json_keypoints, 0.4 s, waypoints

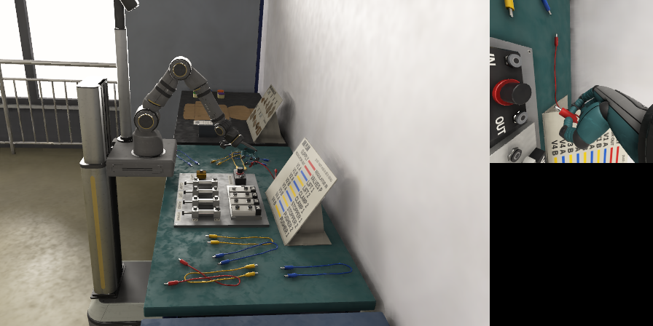R 524 -76 109, 19 -58 -79, 95 31 0, 1, tips 15 29 89, 16 46 91, 5 38 53. Base. Camera 285 -1752 832, 11 92 -39, 99 -10 6
{"arm": {"points": [501.1, -6.5, 203.9, 514.3, -79.6, 109.1, 534.0, -73.2, 109.2], "thumb": [15.0, 28.6, 89.3], "index": [15.9, 46.2, 90.9], "middle": [5.4, 37.6, 52.8]}, "base": [0.0, 0.0, 0.000]}

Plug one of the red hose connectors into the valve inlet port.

{"arm": {"points": [463.5, -30.1, 160.6, 479.0, -131.9, 98.2, 498.6, -126.9, 98.2], "thumb": [17.1, 42.7, 82.0], "index": [18.5, 32.9, 82.5], "middle": [5.4, 37.6, 52.7]}, "base": [0.1, 0.0, 0.000]}
